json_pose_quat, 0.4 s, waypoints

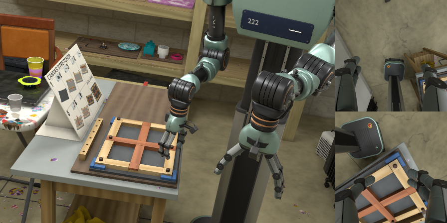R 303 -222 125, 1 0 -100, 98 -18 1, 68, tips 0 -43 141, 12 43 144, -12 43 144. L 639 94 340, 0 0 -100, 0 -100 0, 126, tips 0 75 145, 12 -74 147, -12 -74 147. Base. Camera 1463 177 891, -84 -32 -45, -41 90 13
{"right": {"position": [0.303, -0.222, 0.125], "rotation": [0.003, 0.769, 0.639, 0.001], "gripper": 0.068, "thumb": [0.000, -0.043, 0.141], "index": [0.012, 0.043, 0.144], "middle": [-0.012, 0.043, 0.144]}, "left": {"position": [0.639, 0.094, 0.340], "rotation": [0.000, -1.000, 0.000, 0.001], "gripper": 0.126, "thumb": [0.000, 0.075, 0.145], "index": [0.012, -0.074, 0.147], "middle": [-0.012, -0.074, 0.147]}, "base": [0.000, 0.000, 0.000]}

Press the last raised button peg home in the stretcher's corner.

{"right": {"position": [0.243, -0.218, 0.166], "rotation": [0.001, 0.769, 0.640, 0.000], "gripper": 0.126, "thumb": [0.000, -0.074, 0.146], "index": [0.012, 0.073, 0.147], "middle": [-0.012, 0.073, 0.147]}}
